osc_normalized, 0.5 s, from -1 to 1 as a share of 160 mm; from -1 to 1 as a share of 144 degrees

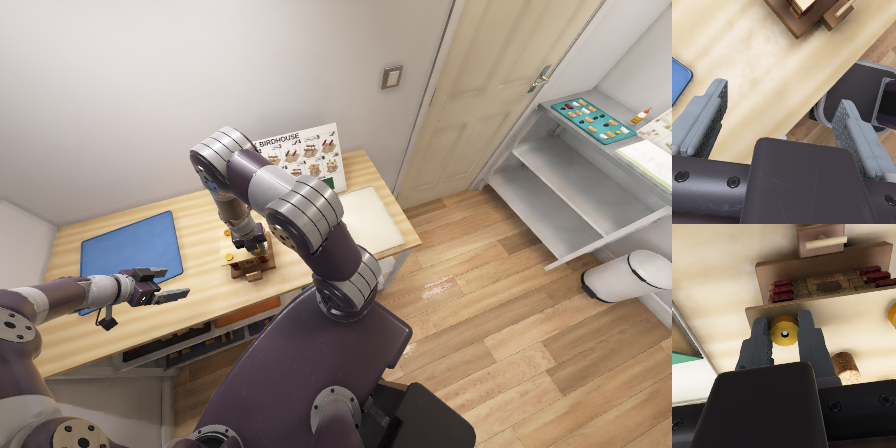R 419 -176 133, 0 0 -100, 56 83 0, 25. L 491 61 210, 2 -48 -88, -100 -4 0, 94. Base. Head -52 59. Camera -16 -55 892, 32 -41 -85, -79 -61 0

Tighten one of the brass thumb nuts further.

[0.000, 0.000, 0.000, 0.001, -0.001, 0.000, 0.63, 0.000, 0.000, 0.000, 0.000, 0.000, 0.000, -1.00, 0.000, 0.000, 0.000, 0.000, 0.000]
